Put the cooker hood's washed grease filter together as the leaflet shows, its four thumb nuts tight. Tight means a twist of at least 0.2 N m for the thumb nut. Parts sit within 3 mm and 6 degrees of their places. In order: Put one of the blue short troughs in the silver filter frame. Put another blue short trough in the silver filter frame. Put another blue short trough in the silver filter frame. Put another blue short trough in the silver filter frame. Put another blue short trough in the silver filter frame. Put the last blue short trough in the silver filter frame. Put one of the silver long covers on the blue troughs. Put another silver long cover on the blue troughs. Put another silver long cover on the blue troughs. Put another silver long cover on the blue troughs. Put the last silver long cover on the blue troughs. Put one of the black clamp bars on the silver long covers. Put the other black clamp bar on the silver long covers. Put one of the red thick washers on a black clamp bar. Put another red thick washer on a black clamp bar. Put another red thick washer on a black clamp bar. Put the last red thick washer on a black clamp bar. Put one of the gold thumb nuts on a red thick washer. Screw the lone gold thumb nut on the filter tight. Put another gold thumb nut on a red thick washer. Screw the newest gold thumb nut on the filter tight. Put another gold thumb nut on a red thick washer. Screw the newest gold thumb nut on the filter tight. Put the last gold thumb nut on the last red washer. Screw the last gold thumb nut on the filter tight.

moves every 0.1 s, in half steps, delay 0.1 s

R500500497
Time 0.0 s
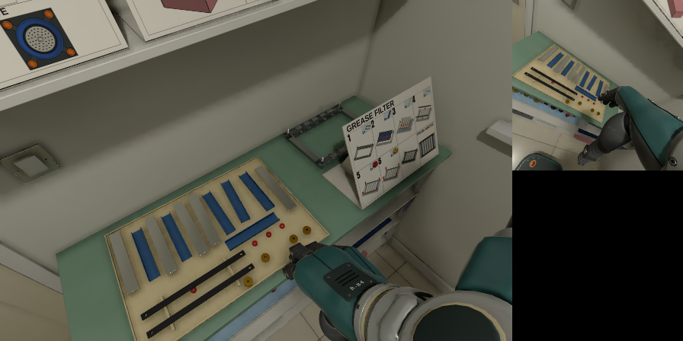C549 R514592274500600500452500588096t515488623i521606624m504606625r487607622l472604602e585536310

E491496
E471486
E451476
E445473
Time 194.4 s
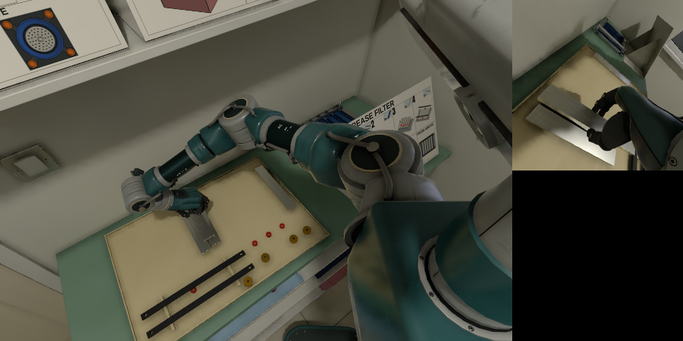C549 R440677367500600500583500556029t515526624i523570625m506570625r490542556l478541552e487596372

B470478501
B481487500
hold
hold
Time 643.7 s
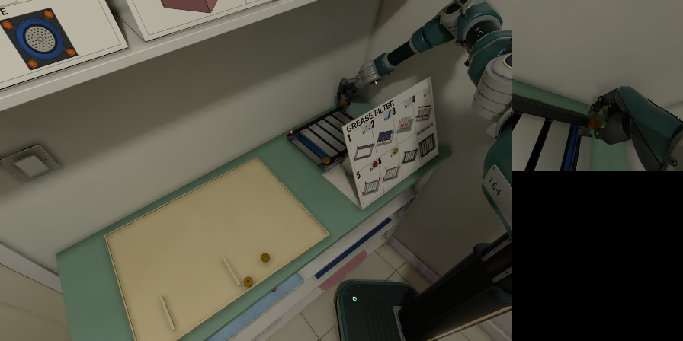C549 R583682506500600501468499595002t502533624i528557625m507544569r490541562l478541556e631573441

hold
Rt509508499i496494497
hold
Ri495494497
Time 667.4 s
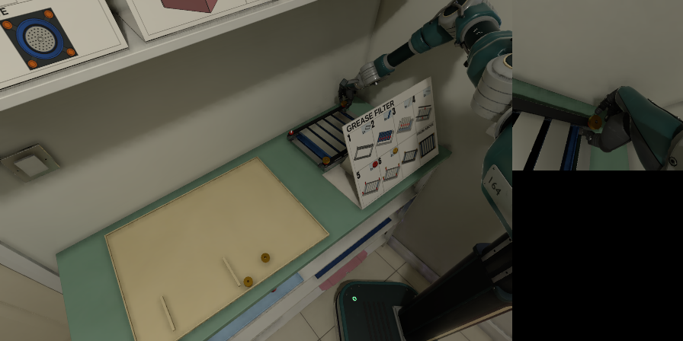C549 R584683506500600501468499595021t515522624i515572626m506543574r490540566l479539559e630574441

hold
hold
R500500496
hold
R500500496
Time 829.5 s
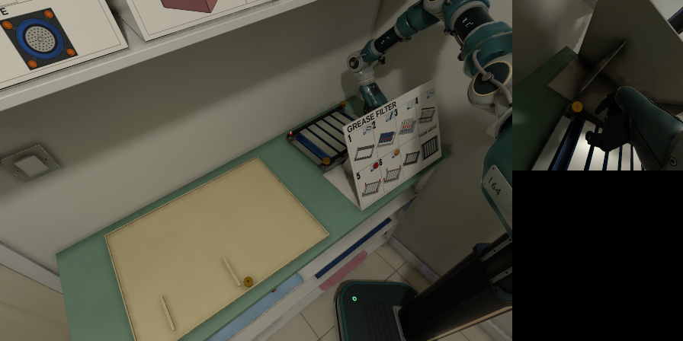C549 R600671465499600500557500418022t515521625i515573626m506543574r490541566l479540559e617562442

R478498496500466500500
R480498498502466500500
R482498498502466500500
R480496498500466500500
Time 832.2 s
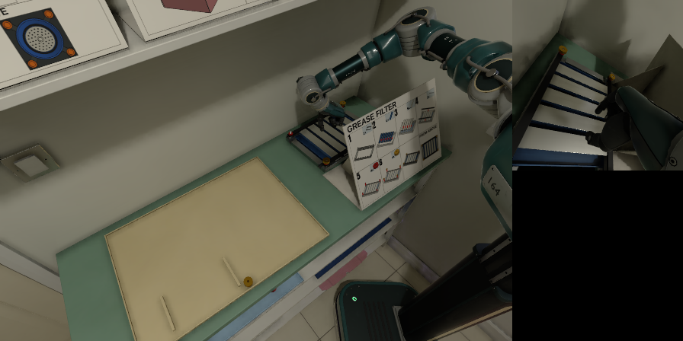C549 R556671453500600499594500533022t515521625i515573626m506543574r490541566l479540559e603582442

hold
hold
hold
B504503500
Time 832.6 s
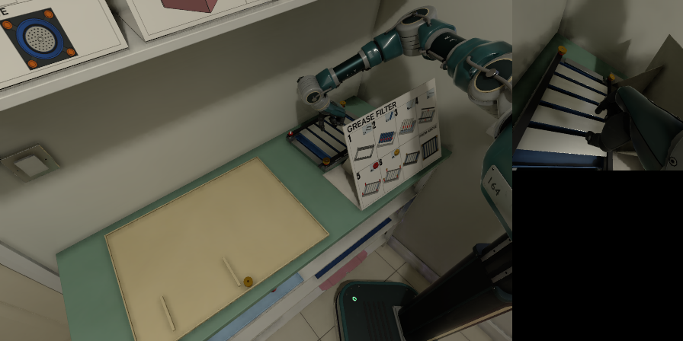C549 R557671453500600499594500533022t515521625i515573626m506543574r490541566l479540559e604582442

B513510500
B526519500
B534526501
B535526501
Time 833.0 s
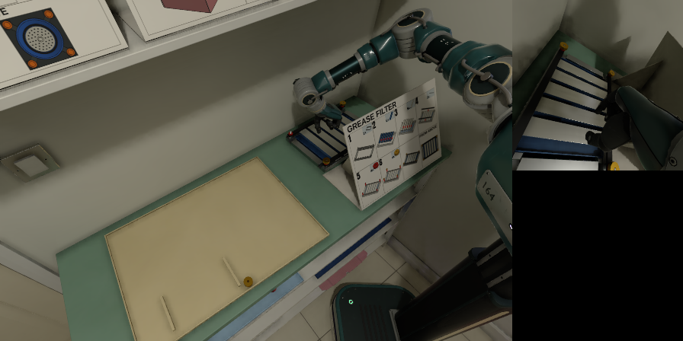C549 R551671448499600499594501533022t515521625i515573626m506543574r490541566l479540559e599582439

B526520501
B513510500
hold
hold
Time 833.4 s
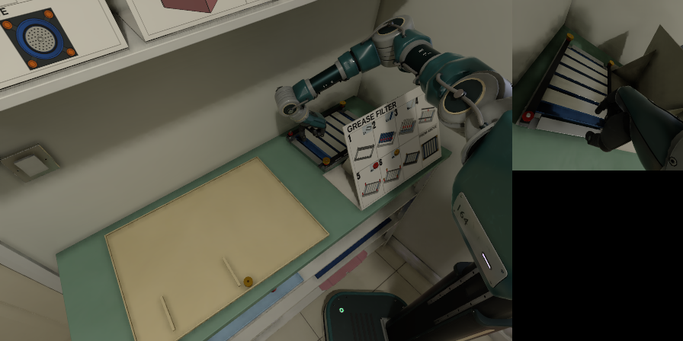C549 R539671440500600499594500534022t515521625i515573626m506543574r490541566l479540559e586582430

hold
hold
hold
hold
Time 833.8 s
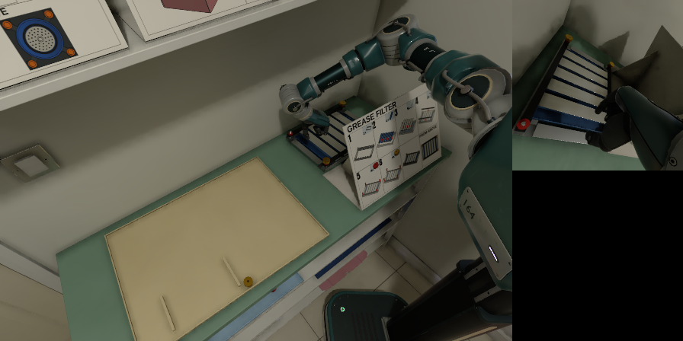C549 R541671441500600499594501533022t515521625i515573626m506543574r490541566l479540559e587582431

hold
hold
R490498486500494500500
R474500470500486500500
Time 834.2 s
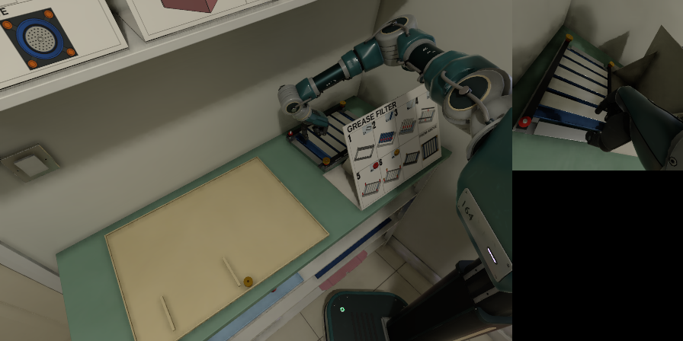C549 R540671441500600499594500534022t515521625i515573626m506543574r490541566l479540559e587582431

R453502451500476500500
R441502439502470500500
R433502433502466502500
R433502433500466502500
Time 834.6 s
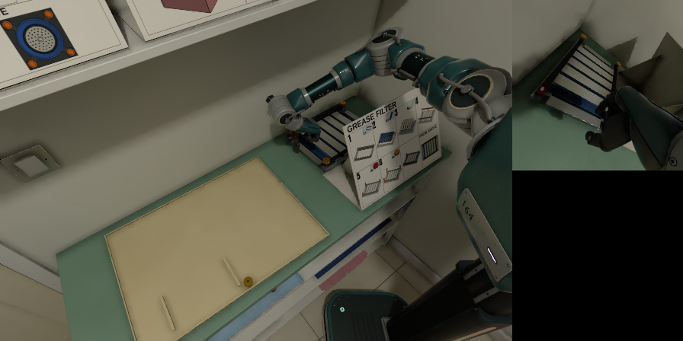C549 R529671431500600499586500551022t515521625i515573626m506543574r490541566l479540559e582588429

R433502435500466500500
R433500435502466500500
R435500433502464500500
R441502431500466500500
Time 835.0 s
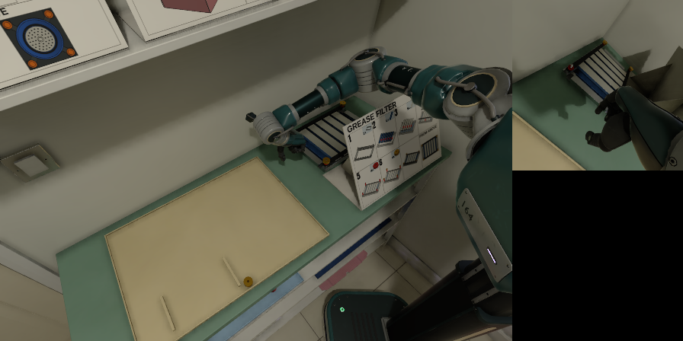C549 R514672417500600500571500571022t515521625i515573626m506543574r490541566l479540559e571598424

R449502425500476502500
R459502419500484502500e445514471
R469502415e437496471
R476504410500496500500e435488469
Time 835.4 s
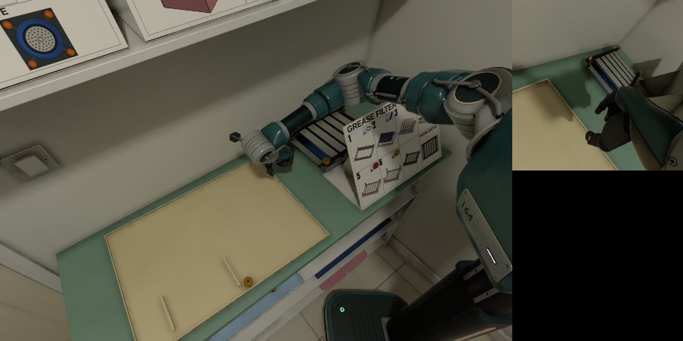C549 R503672401500600500558500582022t515521625i515573626m506543574r490541566l479540559e560603418

R478506408e433488463
R480506406500498500500e431486459
R478504406e429482453
R478502406500498500500e429478447
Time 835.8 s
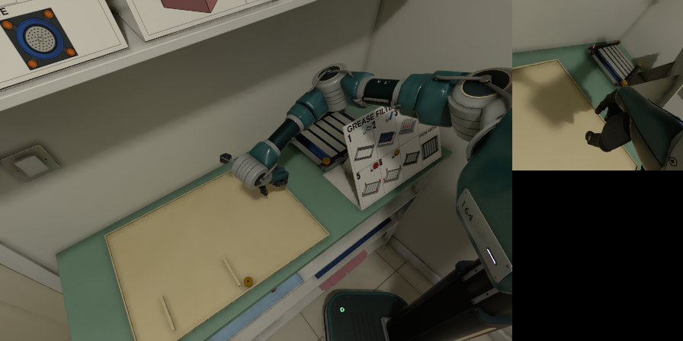C549 R498674382500600500556500583022t515521625i515573626m506543574r490541566l479540559e545601410

R478502406e431476443
R480504408498498500500e433472437
R480504408e435470431
R478504408500498500500e439470423
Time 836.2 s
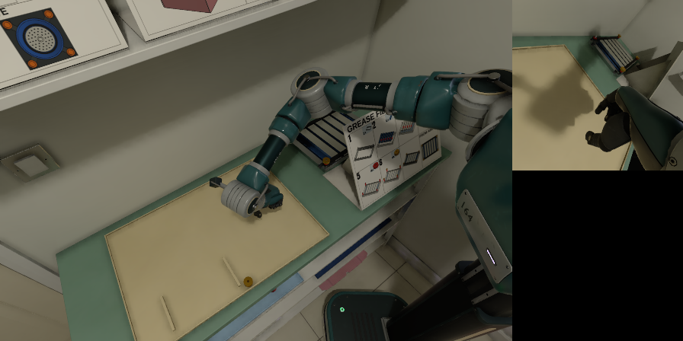C549 R493675362500600500555500583022t515521625i515573626m506543574r490541566l479540559e530596398

R478504410e449488423
R477504412500498500500e463506425
R478506410e469512423
R480506406498498500500e467498415
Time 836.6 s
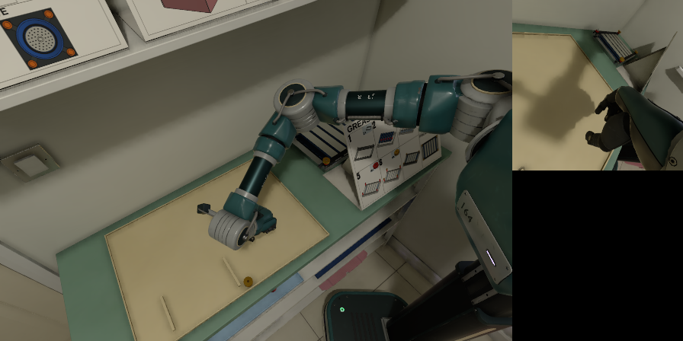C549 R488676344500600500554499584022t515521625i515573626m506543574r490541566l479540559e519593382

R480506408500496502500e471498412
R480506410e480508412
R483518416
R487532426498498500500
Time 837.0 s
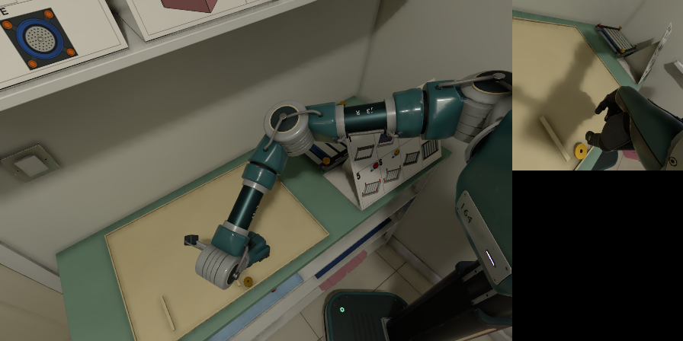C549 R483678325500600501553499585022t515521625i515573626m506543574r490541566l479540559e513594363

R493534448
R497528470
R502516488
hold
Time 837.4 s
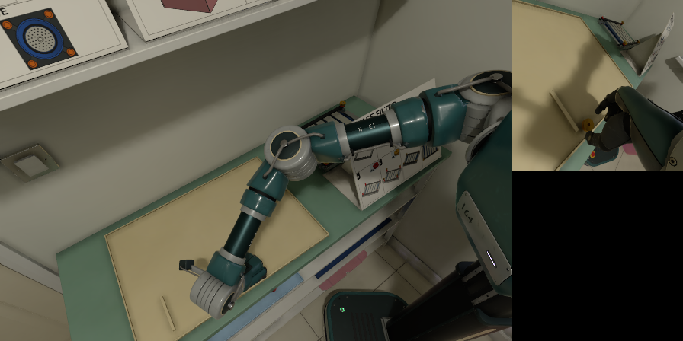C549 R481685315500600500552500585022t515521625i515573626m506543574r490541566l479540559e513599350

hold
hold
hold
R502506500
R502512500
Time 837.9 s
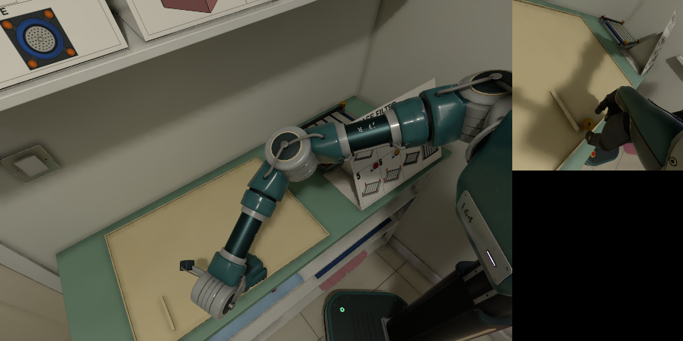C549 R481685315500600500552500585022t515521625i515573626m506543574r490541566l479540559e513600349

R502518500
R502518500
R504516500
R504514498
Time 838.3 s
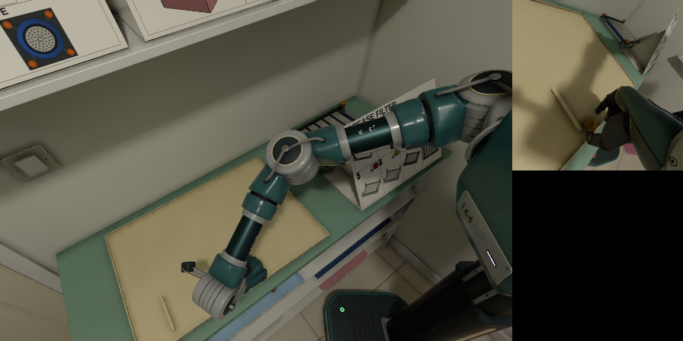C549 R481688315500600500552500585022t515521625i515573626m506543574r490541566l479540559e514602348

R502510498
R502506500
Rt500499500
R504504500
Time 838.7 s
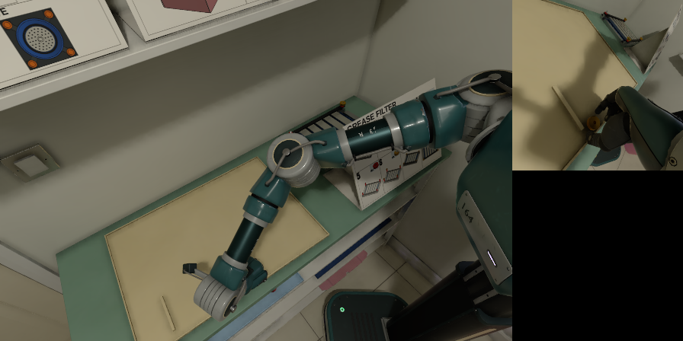C549 R481690315500600500552501585022t515521625i515573626m506543574r490541566l479540559e514603347

hold
hold
Rt500505500i499493500
hold
Rt500505500i500493499
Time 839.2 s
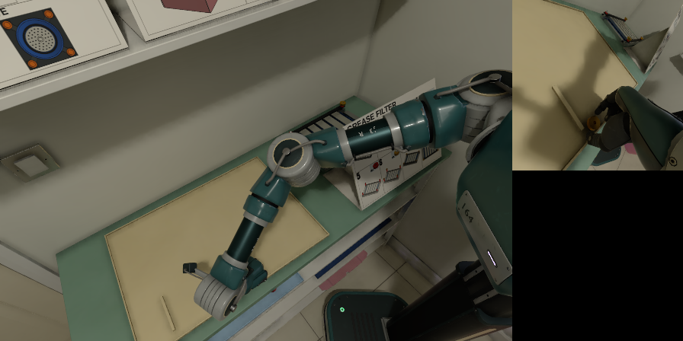C549 R481690315500600499552501585020t515522625i515570626m506543574r490541566l479540559e514603348

Rt501506500i501492500
Ri501493500
Rt500507500i500494500
Rt500507499
